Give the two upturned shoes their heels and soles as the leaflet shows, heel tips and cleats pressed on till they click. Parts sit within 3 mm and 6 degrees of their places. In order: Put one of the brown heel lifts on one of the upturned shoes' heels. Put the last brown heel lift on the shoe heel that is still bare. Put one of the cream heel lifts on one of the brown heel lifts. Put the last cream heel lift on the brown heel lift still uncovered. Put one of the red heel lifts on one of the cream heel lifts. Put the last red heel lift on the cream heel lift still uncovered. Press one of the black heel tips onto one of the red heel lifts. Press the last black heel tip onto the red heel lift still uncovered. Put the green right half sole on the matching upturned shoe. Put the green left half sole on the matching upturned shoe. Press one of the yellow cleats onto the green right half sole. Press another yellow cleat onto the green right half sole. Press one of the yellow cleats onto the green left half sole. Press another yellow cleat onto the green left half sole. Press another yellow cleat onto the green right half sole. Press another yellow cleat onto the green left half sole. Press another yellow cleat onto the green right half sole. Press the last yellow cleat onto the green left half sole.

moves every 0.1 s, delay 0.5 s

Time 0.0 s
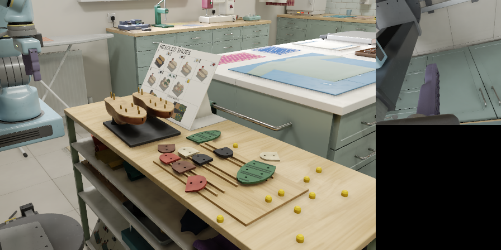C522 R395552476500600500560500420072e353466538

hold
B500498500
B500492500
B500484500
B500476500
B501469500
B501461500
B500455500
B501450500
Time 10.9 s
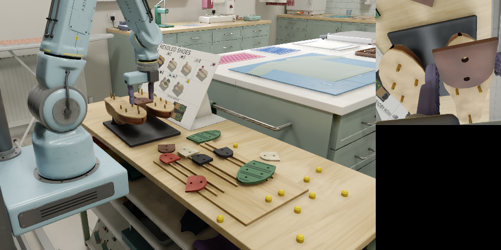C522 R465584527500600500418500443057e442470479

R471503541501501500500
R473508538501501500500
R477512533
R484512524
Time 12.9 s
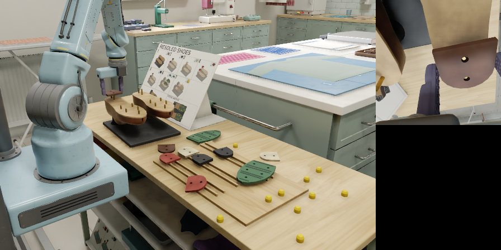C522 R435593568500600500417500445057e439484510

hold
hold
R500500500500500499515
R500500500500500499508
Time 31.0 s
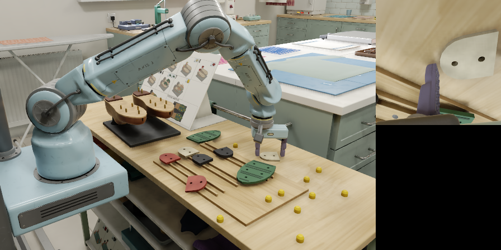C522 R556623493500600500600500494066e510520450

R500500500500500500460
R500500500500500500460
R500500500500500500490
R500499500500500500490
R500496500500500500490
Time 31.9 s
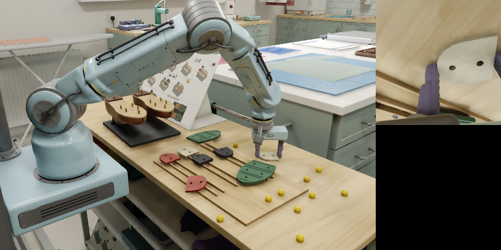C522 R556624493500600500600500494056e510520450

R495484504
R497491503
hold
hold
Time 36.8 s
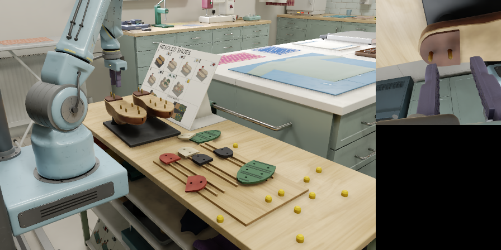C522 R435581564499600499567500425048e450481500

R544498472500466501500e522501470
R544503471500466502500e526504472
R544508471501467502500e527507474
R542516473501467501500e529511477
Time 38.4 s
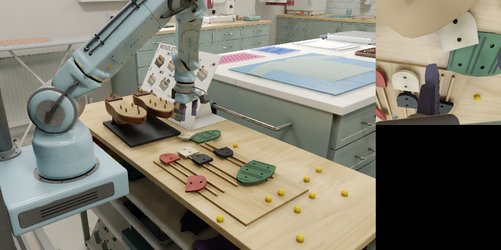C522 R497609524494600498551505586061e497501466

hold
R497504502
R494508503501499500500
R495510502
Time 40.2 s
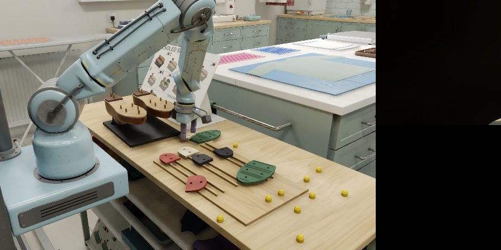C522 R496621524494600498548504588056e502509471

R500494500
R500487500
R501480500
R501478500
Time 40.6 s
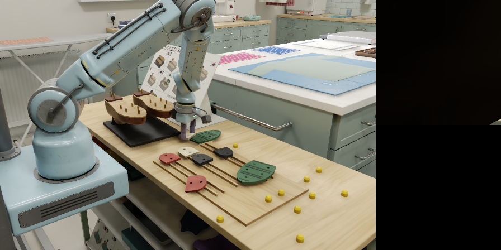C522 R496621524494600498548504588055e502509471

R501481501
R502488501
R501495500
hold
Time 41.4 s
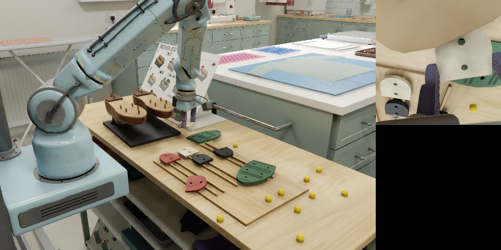C522 R497610524494600498548504588055e497502466

R507478513500502500500
R509467520501503500500e493492499
R509461525501504500500e492492501
R509458529502506501500
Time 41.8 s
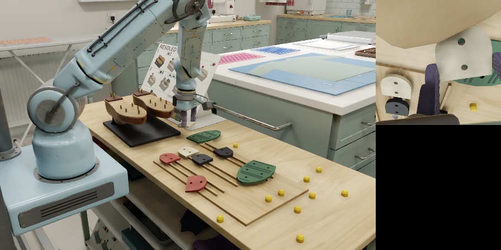C522 R497609524494600498548504588055e497502466

R505458534502507501500
R501460535502507501500
R497462538503507501500
R491467540503507501500
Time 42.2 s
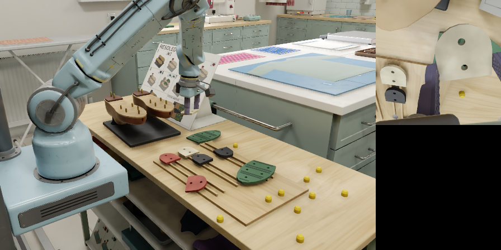C522 R501596532494600499552503586055e494498466

R484471542502507501500
R478478541502507502500
R471484540503507502500e492502526
R465493537503507501500e492503525
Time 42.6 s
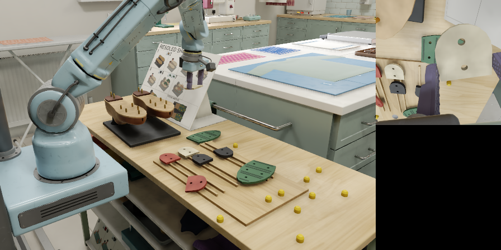C522 R502578548493600504561501580055e489495472

R459500534503507501500
R454506528503507502500
R452511519502507502500
R451516512502507502500
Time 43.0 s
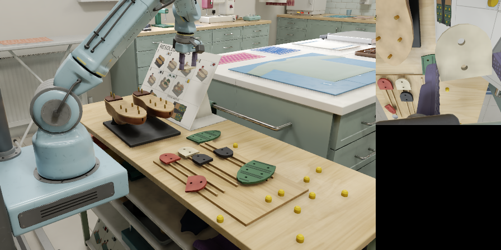C522 R492567566491599508569500573055e485494484

R452519504503507502500
R453522496503506502500
R455522488502505502500e489494504
R460521482501504501500e489493502
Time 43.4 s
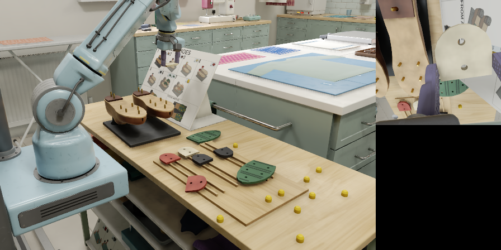C522 R472570578489599513576500565055e479494494

R468518481
R478512484
R489507490
R496503495
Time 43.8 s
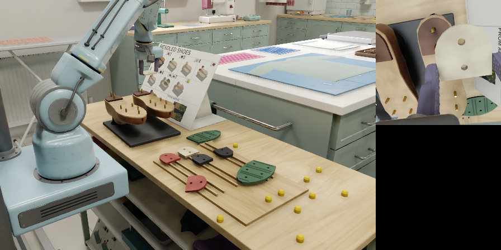C522 R451579577488598517582500557055e474492497

hold
hold
hold
R507501505
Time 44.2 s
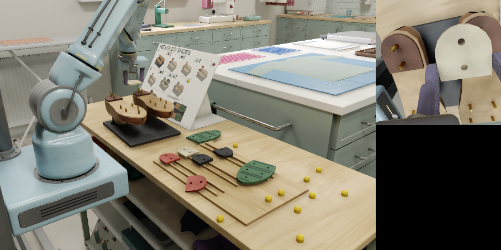C522 R441585571488598518583500556055e470489497

R513502509500501501500
R516503510
R515503509
R511502507
R506502504
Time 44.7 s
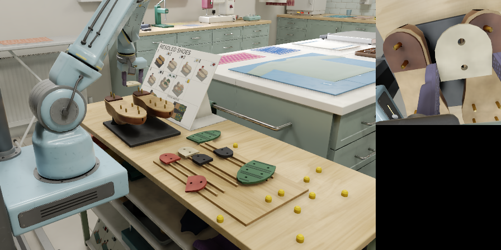C522 R441585571488598518583500556055e470490498

R502503502
R500505500
R500508500
R500509500
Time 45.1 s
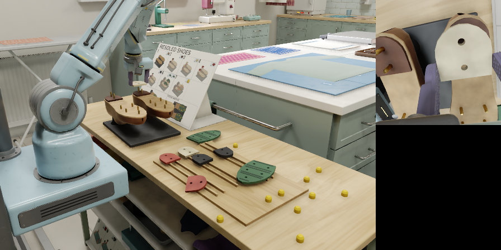C522 R447586575487598518583501555055e474493499

R500510500
R499510500
R500511500
R500510500
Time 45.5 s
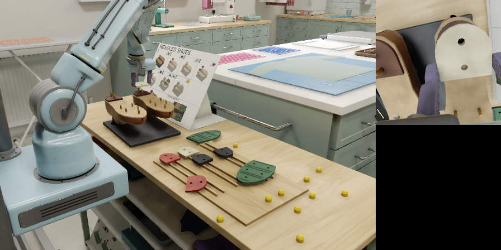C522 R448588575487598518583500555055e474494500

R500506500
hold
hold
R500500500500500500514
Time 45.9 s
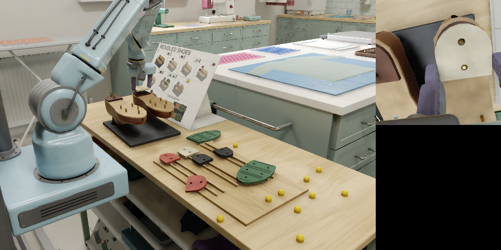C522 R448593575487598518584501555055e475496502

R500500500500500500507
hold
hold
R499499500
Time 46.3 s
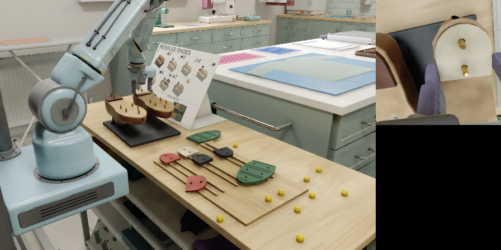C522 R448595575488598518583500555055e475497503

R498498499
R499493498
R501486497
R506482490
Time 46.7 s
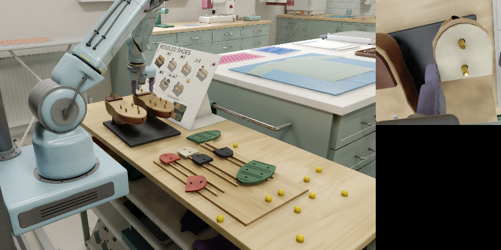C522 R448595575488598518583500555062e475497503

R512480478499500500500e505487472
R518483466498499499500e506485464
R523489458498499499500
R525495454497499498500
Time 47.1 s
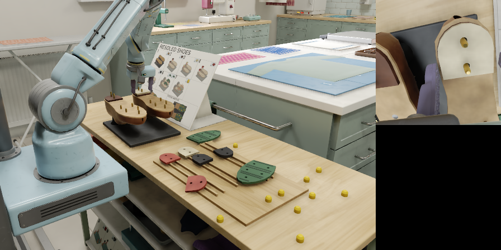C522 R448592575488598518583500555062e474495501

R526499452497499498500
R525502453497499498500
R526505452496499498500
R526507453496499498500e502495468
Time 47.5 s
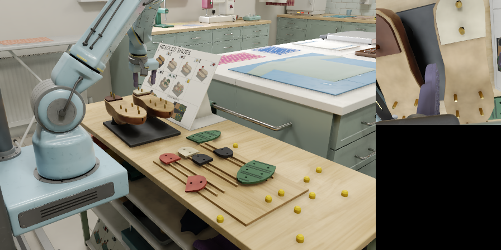C522 R454585564489598517583500556062e476488486

R525510454497499498500e502496469
R525512453497499498500e501497472
R525514454496499497500e501498475
R525517454496499497500e502501478
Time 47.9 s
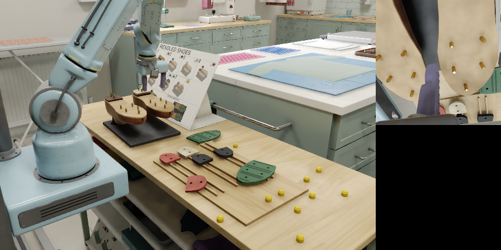C522 R466584542492599513582500557062e475483470

R523519456497498498500e503502481
R523522457497499498500e506504484
R523525458497499498500
R520529463497499498500
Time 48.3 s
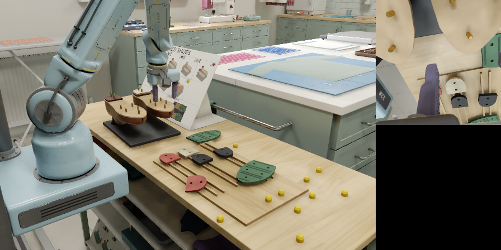C522 R477589522495600508581500558062e476482457

R518532468
R513529477499500499500
R508522485
R504514493
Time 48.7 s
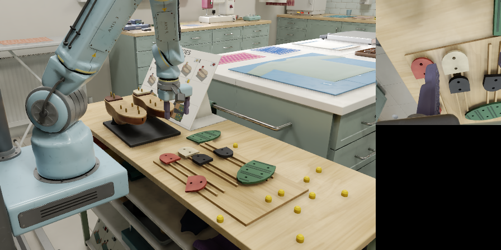C522 R488598502498600503580500559062e479484450

hold
hold
hold
R500500500
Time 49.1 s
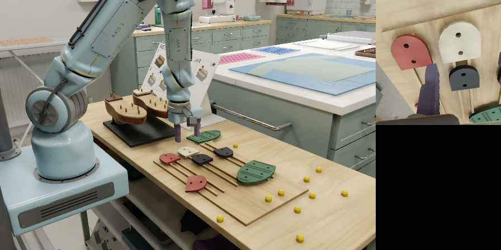C522 R494611489499600500580500560062e486489449

R499502502500499500500
R497506505
R497510506500499500500
R498511503
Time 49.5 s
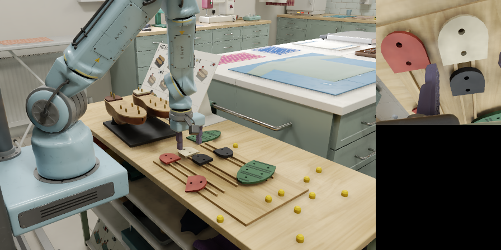C522 R495614488500600500580500560062e487490450

R500510501
R500508500
R500505500e505505501
hold
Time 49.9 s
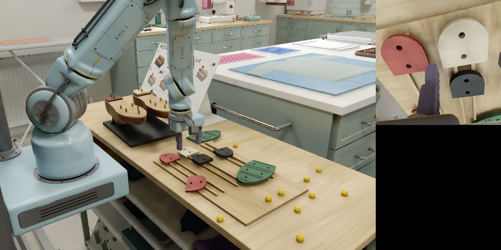C522 R494616490500600500579500561062e489492453

hold
R500500500
hold
R500500500500500500460
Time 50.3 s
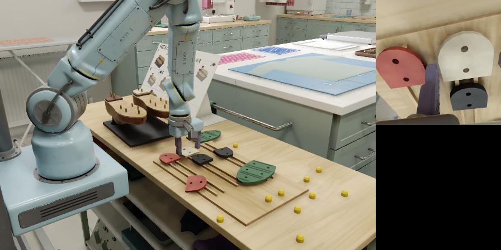C522 R494620490500600500579500561062e491494455

R500500500500500500460
R500500500500500500460
R500500500500500500460
R500500500500500500490
R500500500500500500490
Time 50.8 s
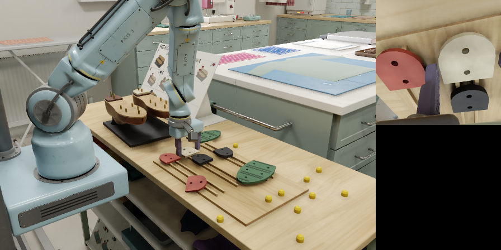C522 R494620490500600500579500561062e492494455

R500498500500500500490
R500494500
R499488501
R497481503
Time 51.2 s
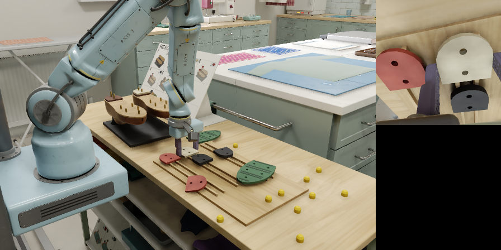C522 R494620490500600500579500561055e492494455

R496478504
R495481504
R496488504
R498494502499500500500
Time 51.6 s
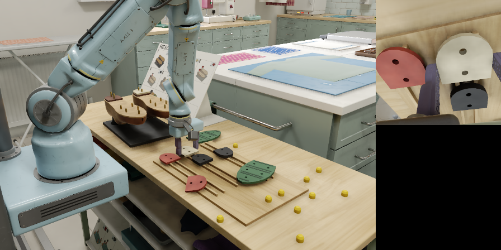C522 R494618490500600500579500561055e490492454

hold
hold
hold
R498492503
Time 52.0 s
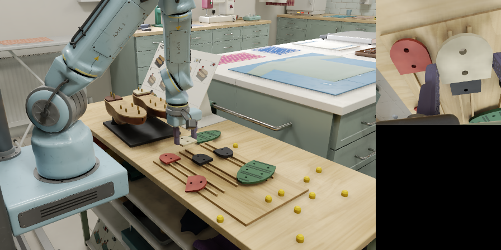C522 R492609492500600500579500561055e484487451

R494482508
R488473516
R482469525500501500500
R477469532
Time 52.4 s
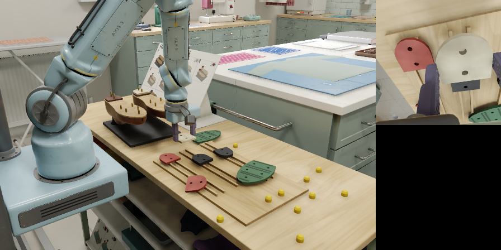C522 R492608492500600500579500561055e483487451

R474472536500501501500e483490512
R471477539500502501500e488494516
R470481541
R470485542500501500500
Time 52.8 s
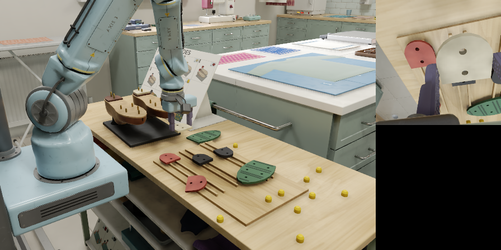C522 R487597499500600500579500561055e475481452

R469488543500501500500
R469490544500502501500
R468492545
R468495545501501500500e500509536
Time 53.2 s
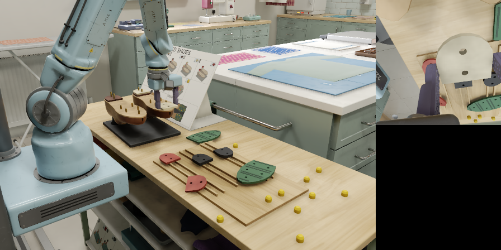C522 R474586516500600500581500559055e468477459

R468497544501502500500e500510537
R468499545e498513540
R468502545500501500500e496515542
R470505542
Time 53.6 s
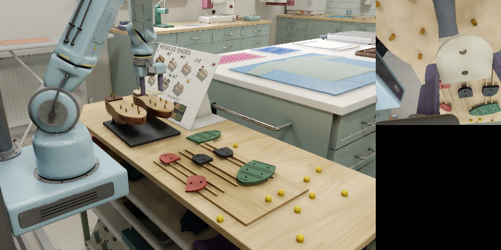C522 R460582536499600499582501557055e466478474

R472508538
R479509529
R487508518
R494505508
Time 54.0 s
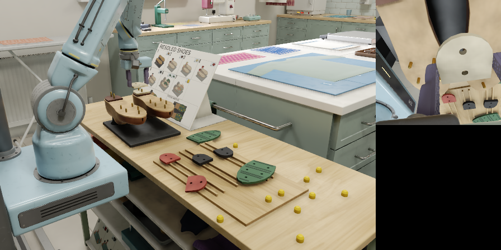C522 R446581556499600499583501555055e465484491

hold
hold
R501500499500501500500
hold
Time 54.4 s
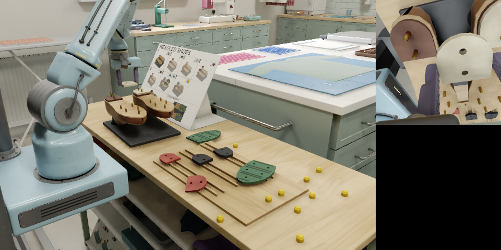C522 R436585569499600499583501555055e463490505

hold
R489501493
R478502485
R474501483
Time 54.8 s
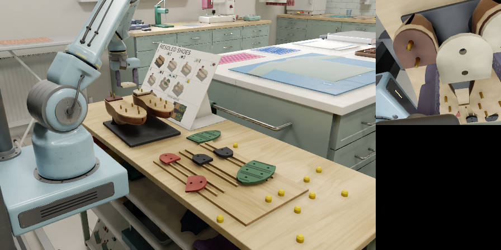C522 R436586569499600500584501555055e462490506

R476502484
R483502489e496497499
R491501494
R497503497
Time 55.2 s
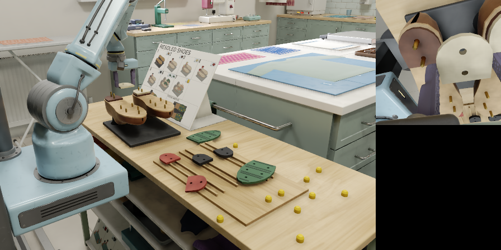C522 R431586566499600500584501555055e460489505

R499505500
R500508500
R500510500
R500510500
